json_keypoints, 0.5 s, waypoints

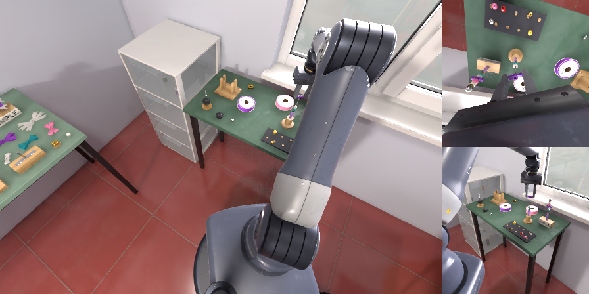R 575 -248 188, 0 0 -100, 15 99 0, 31. Base. Camera 10 145 755, 53 -6 -85, -11 -99 0
{"arm": {"points": [574.4, -248.0, 307.5, 571.1, -272.8, 187.4, 578.6, -222.3, 187.6]}, "base": [0.0, 0.0, 0.000]}

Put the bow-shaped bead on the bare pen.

{"arm": {"points": [574.5, -248.1, 296.5, 571.8, -268.9, 176.5, 578.1, -226.6, 176.6]}, "base": [-0.1, 0.0, 0.000]}
